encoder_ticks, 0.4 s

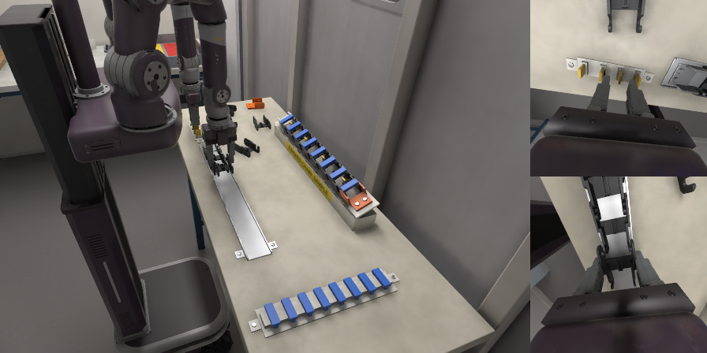R joints -34 13 66 101 20 0 104, 253 -58 68, 0 0 -100, 100 -1 0, 55. L joints 21 -4 88 97 82 0 76, 233 255 60, 0 0 -100, -1 -100 0, 32. Torso joints 849. Base. Camera 50 -938 658, 30 75 -59, 93 -36 2
1660,2198,2802,3194,2280,2047,3231,55,2284,2002,3044,3147,2986,2048,2916,32,849,0,0,2048

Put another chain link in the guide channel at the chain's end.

1659,2205,2812,3177,2281,2048,3231,45,2279,2004,3072,3117,2989,2048,2919,32,849,0,0,2048
